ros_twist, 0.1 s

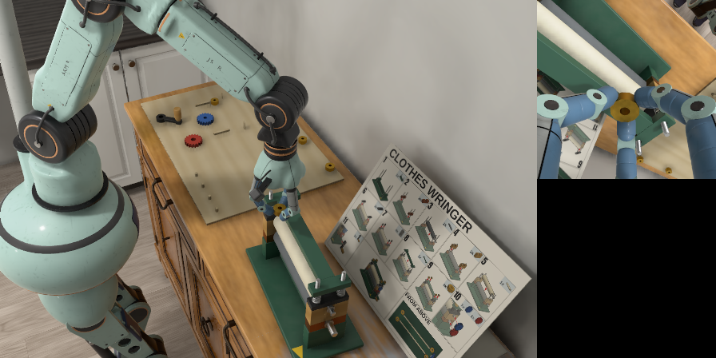R 333 -352 251, 0 1 -100, -11 99 1, 19, tips 0 -17 146, 14 8 145, -16 9 145. Base. Camera -50 -1070 1061, 33 67 -67, 90 -44 1

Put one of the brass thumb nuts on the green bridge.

twist: {linear: {x: 0.000, y: -0.270, z: 0.031}, angular: {x: -0.02, y: -0.03, z: 0.21}}
gripper: {position: 0.004}
thumb: {thumb_x: 0.000, thumb_y: 0.000, thumb_z: 0.000}
index: {index_x: 0.000, index_y: 0.000, index_z: 0.000}
middle: {middle_x: 0.000, middle_y: 0.000, middle_z: 0.000}
cmd_vel: {linear: {x: 0.000, y: 0.000}, angular: {z: 0.00}}
